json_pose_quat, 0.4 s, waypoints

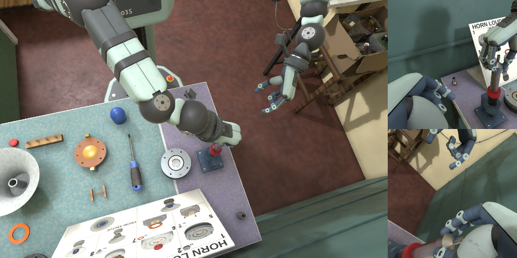R 586 84 209, 2 2 -100, 35 94 3, 16, tips 13 23 104, 20 50 105, 6 54 104, -9 36 47. L 525 235 228, -9 -66 -75, -99 14 0, 36, tips 13 -6 104, 13 -72 105, 5 -37 62, -8 -34 55. Base. Camera 713 -120 807, -28 22 -93, 38 92 10
{"right": {"position": [0.586, 0.084, 0.209], "rotation": [0.009, 0.179, 0.984, 0.012], "gripper": 0.016, "thumb": [0.013, 0.023, 0.104], "index": [0.020, 0.050, 0.105], "middle": [0.006, 0.054, 0.104], "ring": [-0.009, 0.036, 0.047]}, "left": {"position": [0.525, 0.235, 0.228], "rotation": [0.268, 0.614, -0.705, 0.233], "gripper": 0.036, "thumb": [0.013, -0.006, 0.104], "index": [0.013, -0.072, 0.105], "middle": [0.005, -0.037, 0.062], "ring": [-0.008, -0.034, 0.055]}, "base": [0.000, 0.000, 0.000]}

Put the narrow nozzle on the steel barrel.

{"right": {"position": [0.586, 0.085, 0.206], "rotation": [0.007, 0.178, 0.984, 0.010], "gripper": 0.002, "thumb": [0.014, 0.046, 0.095], "index": [0.019, 0.044, 0.103], "middle": [0.005, 0.038, 0.097], "ring": [-0.009, 0.035, 0.048]}, "left": {"position": [0.526, 0.235, 0.228], "rotation": [0.269, 0.610, -0.709, 0.231], "thumb": [0.012, -0.006, 0.104]}}
